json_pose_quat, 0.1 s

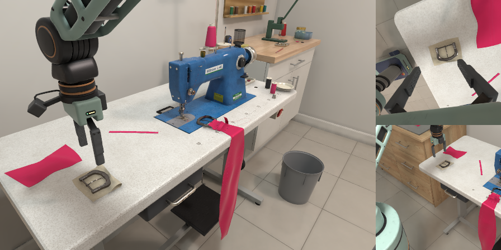R 685 197 117, 0 0 -100, 99 -12 0, 80. Camera 237 392 425, 57 -66 -48, -75 -66 2
{"arm": {"position": [0.685, 0.197, 0.117], "rotation": [0.001, 0.748, 0.663, 0.000], "gripper": 0.080}}

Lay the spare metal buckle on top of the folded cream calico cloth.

{"done": true}
